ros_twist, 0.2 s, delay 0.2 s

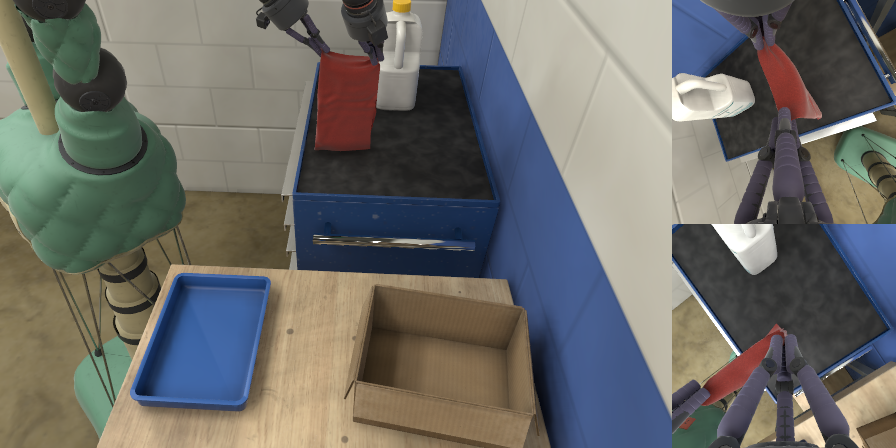R 566 -365 1212, 46 12 -88, 61 -76 22, 5. L 492 -273 1222, 51 -36 -78, -70 -70 -14, 4. Camera -200 -1089 1677, 50 55 -67, 75 -67 0

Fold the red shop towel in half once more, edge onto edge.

right_twist: {linear: {x: -0.105, y: -0.103, z: -0.087}, angular: {x: 0.00, y: 0.00, z: 0.00}}
right_gripper: {position: 0.000}
left_twist: {linear: {x: -0.106, y: -0.107, z: -0.087}, angular: {x: 0.00, y: 0.00, z: 0.00}}
left_gripper: {position: 0.000}
